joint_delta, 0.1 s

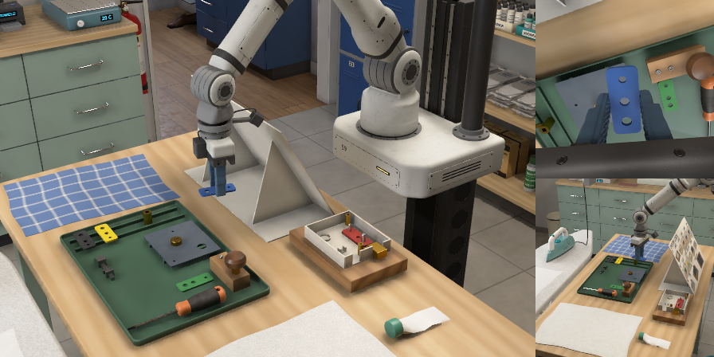R joints -9 32 100 0 47 22, 601 84 174, 1 0 -100, 22 98 0, 30. Torso joints 609. Base. Camera 1240 1313 933, -46 -75 -47, -84 54 -2

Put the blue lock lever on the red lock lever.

R437477541509483316491 B500500500
